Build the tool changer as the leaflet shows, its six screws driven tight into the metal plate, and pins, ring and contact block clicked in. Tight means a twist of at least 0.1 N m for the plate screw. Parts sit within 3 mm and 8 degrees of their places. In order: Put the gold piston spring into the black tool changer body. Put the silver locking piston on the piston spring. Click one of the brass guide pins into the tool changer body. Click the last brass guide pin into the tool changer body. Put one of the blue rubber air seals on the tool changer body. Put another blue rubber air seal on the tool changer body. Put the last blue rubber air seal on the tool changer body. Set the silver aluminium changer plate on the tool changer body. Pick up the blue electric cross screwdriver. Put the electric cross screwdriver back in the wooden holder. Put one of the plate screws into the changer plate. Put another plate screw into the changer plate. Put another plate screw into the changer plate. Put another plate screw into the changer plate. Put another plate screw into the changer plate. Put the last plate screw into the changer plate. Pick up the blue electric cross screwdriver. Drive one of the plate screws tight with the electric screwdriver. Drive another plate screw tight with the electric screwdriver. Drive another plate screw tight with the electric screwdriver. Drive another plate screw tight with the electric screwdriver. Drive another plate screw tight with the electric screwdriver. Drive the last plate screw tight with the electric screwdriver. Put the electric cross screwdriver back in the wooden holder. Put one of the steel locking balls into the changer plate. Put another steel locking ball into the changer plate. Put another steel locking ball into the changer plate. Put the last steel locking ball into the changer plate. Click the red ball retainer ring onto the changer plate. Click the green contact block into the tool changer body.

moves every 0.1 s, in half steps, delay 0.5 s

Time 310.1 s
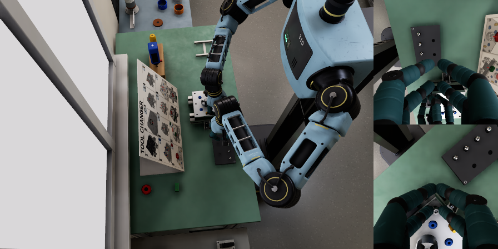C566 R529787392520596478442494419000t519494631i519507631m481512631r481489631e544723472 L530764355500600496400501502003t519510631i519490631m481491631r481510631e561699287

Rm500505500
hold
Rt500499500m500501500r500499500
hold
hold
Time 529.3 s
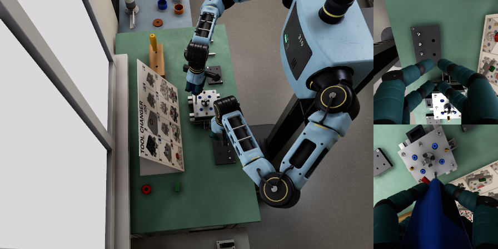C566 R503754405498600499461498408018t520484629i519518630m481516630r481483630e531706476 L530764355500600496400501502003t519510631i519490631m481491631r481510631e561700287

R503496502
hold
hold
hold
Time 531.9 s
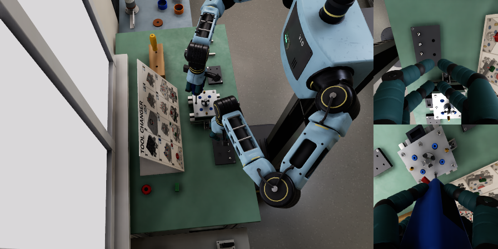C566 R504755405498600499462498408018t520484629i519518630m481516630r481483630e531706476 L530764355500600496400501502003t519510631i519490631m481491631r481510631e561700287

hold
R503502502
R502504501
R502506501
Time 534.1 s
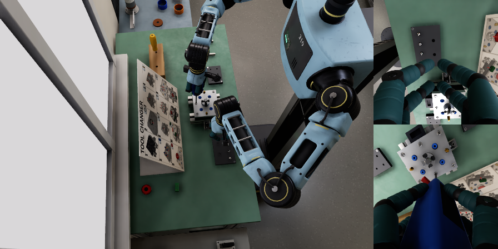C566 R504755405498600498462498408018t520484629i519518630m481516630r481483630e531706476 L530764355500600496400500502003t519510631i519490631m481491631r481510631e561700287

hold
R502508501
hold
hold
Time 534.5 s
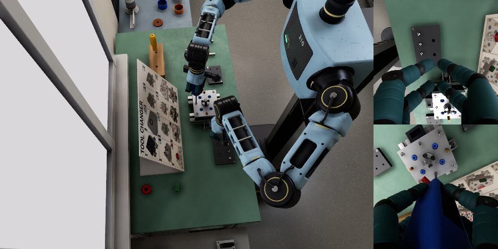C566 R504755405498600498462498408018t520484629i519518630m481516630r481483630e531706476 L530764355500600496400500502003t519510631i519490631m481491631r481510631e561700287

R502508504
hold
hold
R502508501
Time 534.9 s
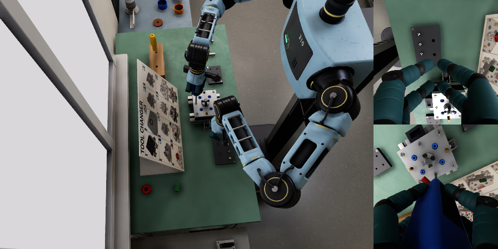C566 R504756405498600498462498408018t520484629i519518630m481516630r481483630e531706476 L530764355500600496400500502003t519510631i519490631m481491631r481510631e561700287

hold
hold
R503508502
hold
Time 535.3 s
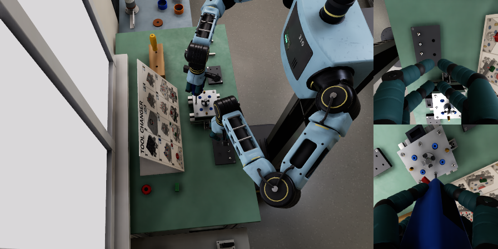C566 R504756405498600498462498408018t520484629i519518630m481516630r481483630e531706476 L530764355500600496400500502003t519510631i519490631m481491631r481510631e561700287

R503508502
hold
hold
R502510504
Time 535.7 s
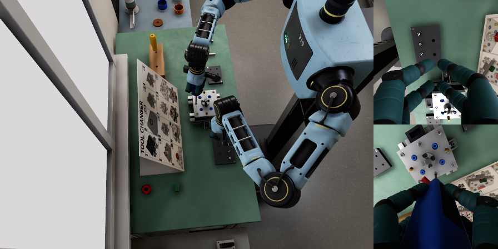C566 R504756405498600498462498408018t520484629i519518630m481516630r481483630e531706476 L530764355500600496400500502003t519510631i519490631m481491631r481510631e561700287

hold
hold
hold
hold
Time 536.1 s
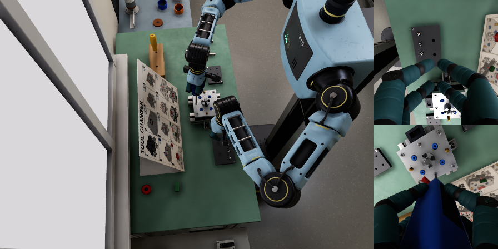C566 R504756405498600498462498408018t520484629i519518630m481516630r481483630e531707476 L530764355500600496400500502003t519510631i519490631m481491631r481510631e561700287

hold
hold
hold
hold
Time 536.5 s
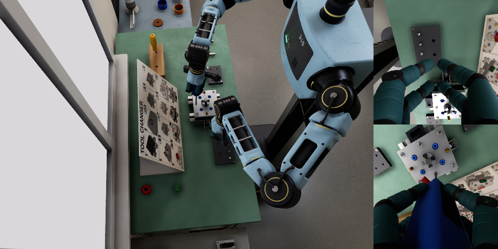C566 R504756405498600498462498408018t520484629i519518630m481516630r481483630e531707476 L531764355500600496400500502003t519510631i519490631m481491631r481510631e561700287

hold
hold
hold
hold
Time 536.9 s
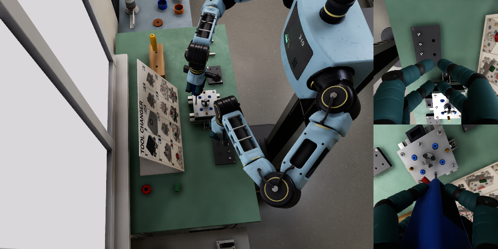C566 R504756405498600498462497408018t520484629i519518630m481516630r481483630e531706476 L530764355500600496400500502003t519510631i519490631m481491631r481510631e561700287

R503510502
hold
hold
hold
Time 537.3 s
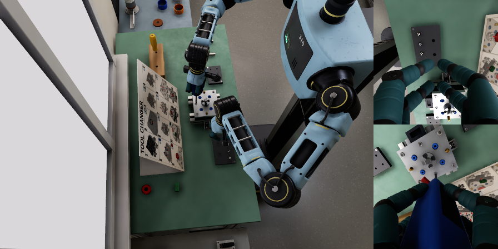C566 R504756405498600498462497407018t520484629i519518630m481516630r481483630e531706476 L530764355500600496400500502003t519510631i519490631m481491631r481510631e561700287

R500508503
hold
hold
hold
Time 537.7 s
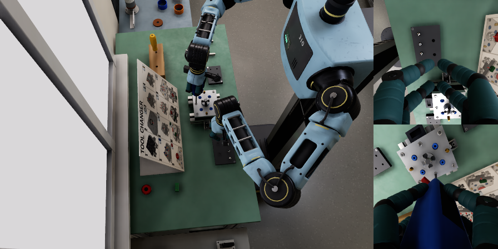C566 R504756405498600498462498407018t520484629i519518630m481516630r481483630e531706476 L530764355500600496400500502003t519510631i519490631m481491631r481510631e561700287

R503510502
hold
R503506502
hold
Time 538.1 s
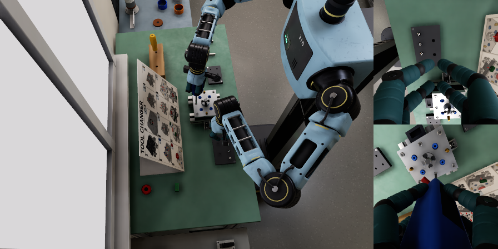C566 R504756405498600498462498407018t520484629i519518630m481516630r481483630e531706476 L530764355500600496400500502003t519510631i519490631m481491631r481510631e561700287

hold
hold
R500508503
hold
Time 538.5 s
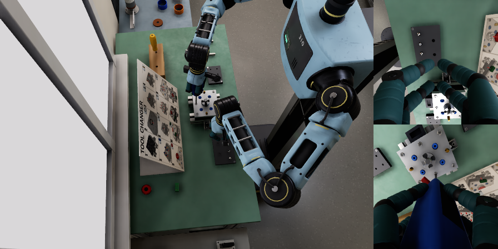C566 R504756405498600498462498407018t520484629i519518630m481517630r481483630e531707476 L530764355500600496400500502003t519510631i519490631m481491631r481510631e561700287

hold
R503510502
hold
hold
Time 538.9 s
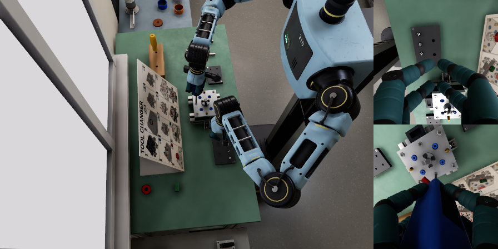C566 R504756405498600498462498408018t520484629i519518630m481517630r481483630e531707476 L530764355500600496400501502003t519510631i519490631m481491631r481510631e561700287

hold
hold
R502500501500500500500
hold
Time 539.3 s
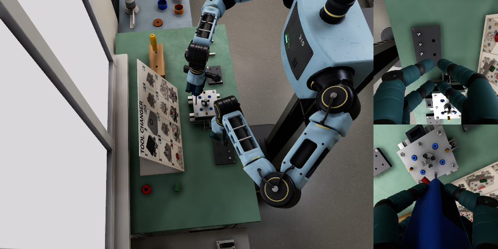C566 R504756405498600498462498408018t520484629i519518630m481517630r481483630e531707476 L530764355500600496400500502003t519510631i519490631m481491631r481510631e561700287

hold
R502498501
hold
R502496501500500500500
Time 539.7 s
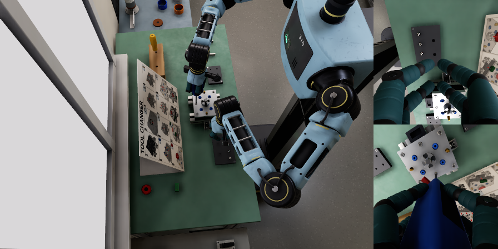C566 R504756405498600498462498408018t520484629i519518630m481517630r481483630e531707476 L530764355500600496400500502003t519510631i519490631m481491631r481510631e561700287

R503496502
hold
hold
hold
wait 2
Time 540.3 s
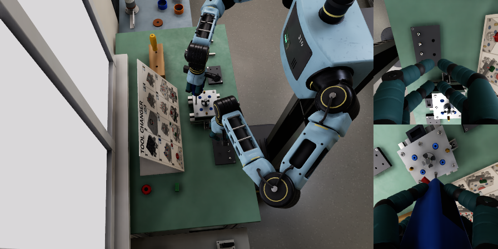C566 R504756405498600498463498407018t520484629i519518630m481517630r481483630e531706476 L530764355500600496400501502003t519510631i519490631m481491631r481510631e561700287

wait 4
R503496502
hold
hold
R503490502
R503486502
R502478497
R503472492
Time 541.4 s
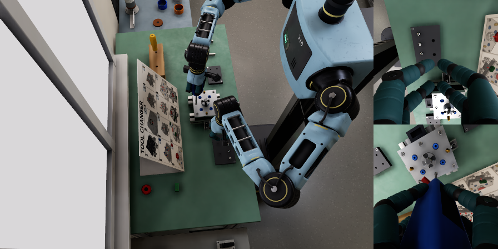C566 R504756405498600498463498407018t520484629i519518630m481517630r481483630e531706476 L530764355500600496400501502003t519510631i519490631m481491631r481510631e561700287

R504474481
R506480472500502500500
R506488462
R507492458
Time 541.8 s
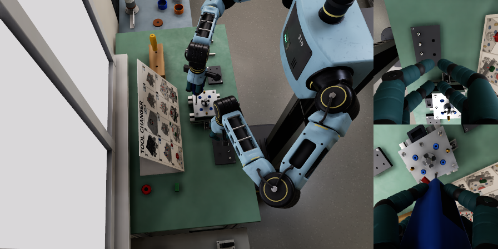C566 R504754406498600498463498407018t520484629i519518630m481517630r481483630e531706476 L530764355500600496400501502003t519510631i519490631m481491631r481510631e561700287

R506498459
R505500464500500500500
R506502469
R506502475
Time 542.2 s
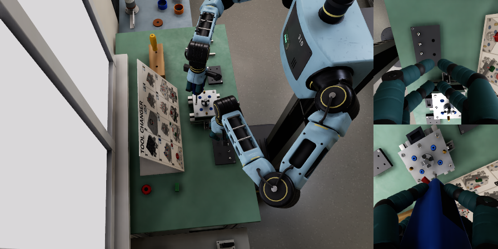C566 R504751401498600498462498408018t520484629i519518630m481517630r481483630e529705472 L530764355500600496400501502003t519510631i519490631m481491631r481510631e561700287

R505504484
R503504490
hold
hold
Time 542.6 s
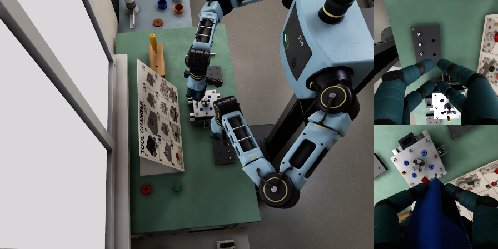C566 R505751395499600499462498408018t520484629i519518630m481517630r481483630e528706466 L530764355500600496400501502003t519510631i519490631m481491631r481510631e561700287

hold
hold
R502498504
hold
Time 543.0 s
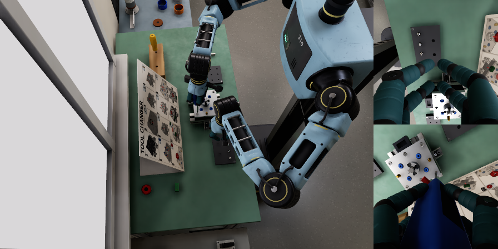C566 R505752391499600499462498408018t520484629i519518630m481517630r481483630e528706463 L530764355500600496400501502003t519510631i519490631m481491631r481510631e561700287

R501498506
hold
hold
hold
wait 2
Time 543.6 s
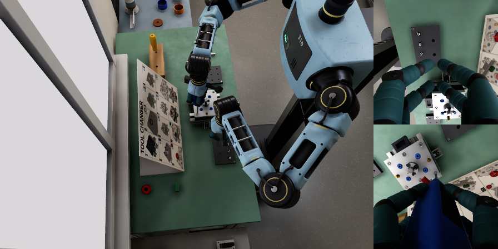C566 R505752391498600498462498408018t520484629i519518630m481517630r481483630e528706463 L530764355500600496400501502003t519510631i519490631m481491631r481510631e561700287

hold
hold
hold
R502496501
R503494502
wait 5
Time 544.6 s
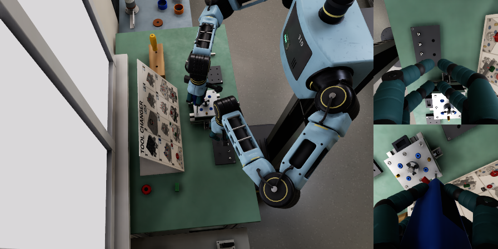C566 R505752392498600498462498408018t520484629i519518630m481517630r481483630e528706464 L530764355500600496400501502003t519510631i519490631m481491631r481510631e561700287

R502496501
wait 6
R503500502
hold
R503502502
hold
R502500501
R502500501
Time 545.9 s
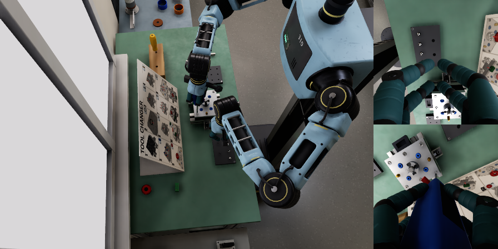C566 R505752392498600498462498408018t520484629i519518630m481517630r481483630e528706464 L530764355500600496400501502003t519510631i519490631m481491631r481510631e561700287

R502500501
R503502502
hold
R503502502
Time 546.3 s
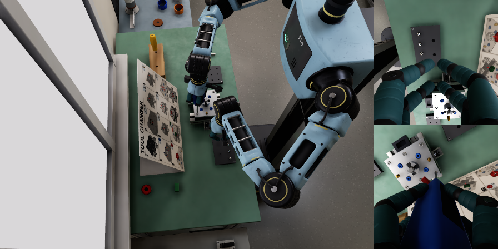C566 R505753392498600498462498408018t520484629i519518630m481517630r481483630e528706464 L530764355500600496400501502003t519510631i519490631m481491631r481510631e561700287

hold
R502500501
R502500501
R503502502
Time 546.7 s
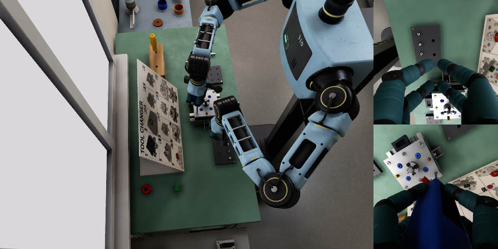C566 R505753392499600498462498408018t520484629i519518630m481517630r481483630e528707464 L530764355500600496400501502003t519510631i519490631m481491631r481510631e561700287

R503502502
hold
hold
hold
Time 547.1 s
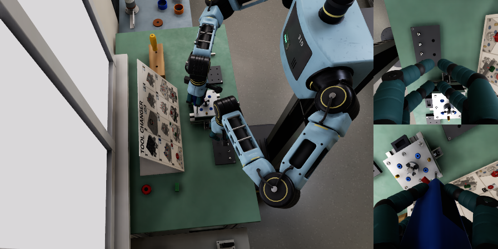C566 R504754392498600498462498408018t520484629i519518630m481517630r481483630e528707464 L530764355500600496400501502003t519510631i519490631m481491631r481510631e561700287

hold
R502498501
hold
hold
hold
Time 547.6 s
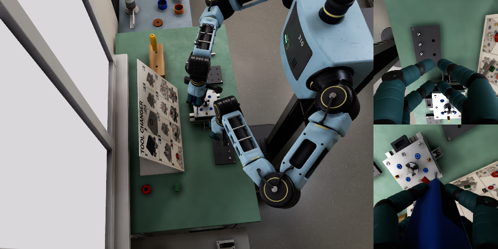C566 R505754392499600498462498408018t520484629i519518630m481516630r481483630e528707464 L530764355500600496400501502003t519510631i519490631m481491631r481510631e561700287

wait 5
R503500502
hold
hold
hold
hold
R502498501
hold
R502500501
hold
hold
hold
R502498501
hold
hold
R503496502
R503494502
hold
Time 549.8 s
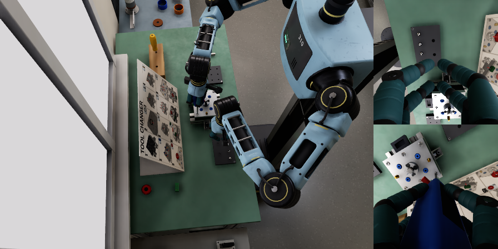C566 R505754392499600499462498408018t520484629i519518630m481516630r481483630e528707463 L530764355500600496400501502003t519510631i519490631m481491631r481510631e561700287

R503492502
R503492502
hold
hold
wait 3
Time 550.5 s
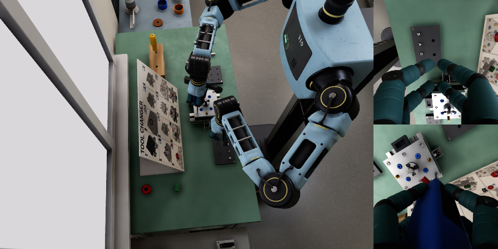C566 R505753392498600498462498408018t520484629i519518630m481517630r481483630e528707464 L530764355500600496400501502003t519510631i519490631m481491631r481510631e561700287

hold
hold
hold
hold
hold
R502496501
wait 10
R500498500501500498500
R501498498503500500500
hold
hold
hold
hold
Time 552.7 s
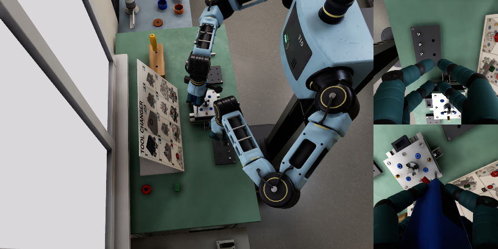C566 R505753392499600498462498408018t520484629i519518630m481517630r481483630e528707463 L530764355500600496400501502003t519510631i519490631m481491631r481510631e561700287

hold
hold
hold
hold
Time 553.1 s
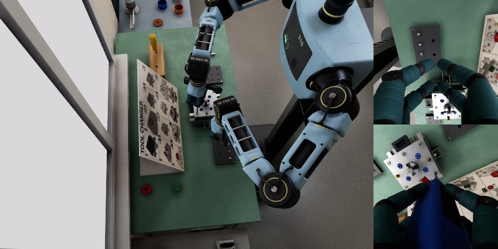C566 R505753391499600500462499408018t520484629i519518630m481517630r481483630e528706462 L530764355500600496400501502003t519510631i519490631m481491631r481510631e561700287

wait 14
R504496501
hold
hold
hold
hold
hold
hold
hold
R502498501
hold
hold
R502498501
hold
hold
R502496501
hold
hold
hold
hold
R503500502
hold
R503502502
hold
R503500502
R503500502
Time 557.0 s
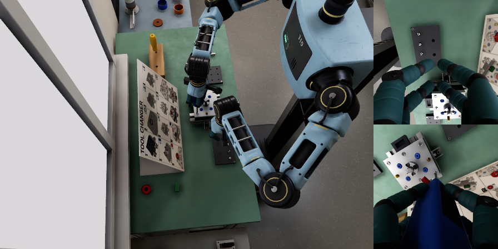C566 R504753391499600500462499408018t520484629i519518630m481517630r481483630e528706462 L530764355500600496400501502003t519510631i519490631m481491631r481510631e561700287

R503502502
hold
hold
hold
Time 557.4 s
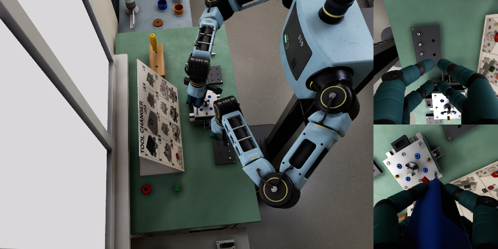C566 R505754391499600500462499408018t520484629i519518630m481516630r481483630e528707462 L530764355500600496400501502003t519510631i519490631m481491631r481510631e561700287

hold
R502498501
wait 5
R503500502
R503502502
R502504501
hold
hold
hold
R500504503
hold
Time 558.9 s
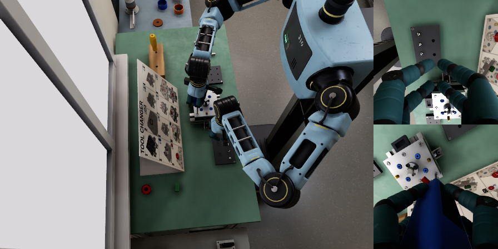C566 R505754391499600500462499408018t520484629i519518630m481516630r481483630e528707462 L530764355500600496400501502003t519510631i519490631m481491631r481510631e561700287

hold
R503504502
hold
hold
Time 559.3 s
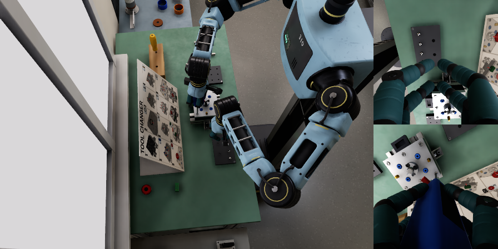C566 R505754391499600500462499408018t520484629i519518630m481516630r481483630e528707462 L530764355500600496400501502003t519510631i519490631m481491631r481510631e561700287

hold
hold
R502504501
hold
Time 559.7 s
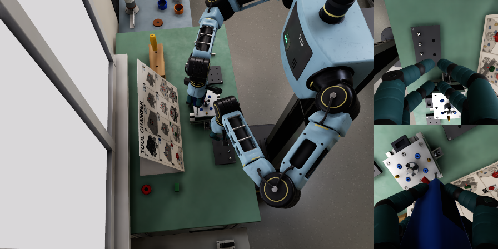C566 R505754391499600500462499408018t520484629i519518630m481516630r481483630e528707462 L530764355500600496400501502003t519510631i519490631m481491631r481510631e561700287

hold
hold
hold
R502498501
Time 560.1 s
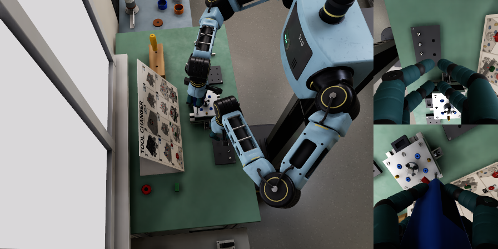C566 R505754391499600500462499408018t520484629i519518630m481516630r481483630e528707462 L530764355500600496400501502003t519510631i519490631m481491631r481510631e561700287

hold
hold
hold
hold
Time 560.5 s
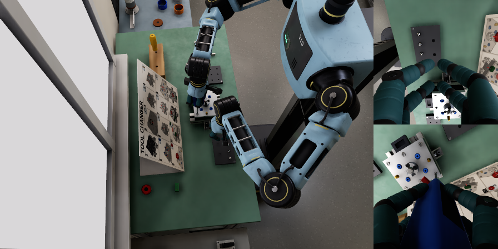C566 R505754391499600500462499408018t520484629i519518630m481516630r481483630e528707462 L530764355500600496400501502003t519510631i519490631m481491631r481510631e561700287

R503500502
R503502502
R502504501
R502506501
